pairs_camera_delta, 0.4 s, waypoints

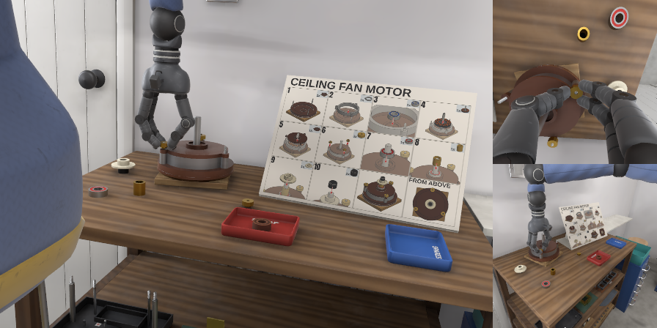R -191 -58 1105, -7 96 26, -97 -12 20, 11, tips 0 -19 176, 15 16 177, -15 15 177. Base. Camera 350, 7 -96 -26

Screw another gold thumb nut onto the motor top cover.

position x=-1 y=-1 z=-1 rotation rx=-2.7 ry=+39.1 rz=+10.6 grip=-11 thumb thumb_x=+0 thumb_y=+12 thumb_z=-5 index index_x=+0 index_y=-6 index_z=-2 middle middle_x=+0 middle_y=-6 middle_z=-3 | base forward=+0 left=+1 turn_left=+0.0
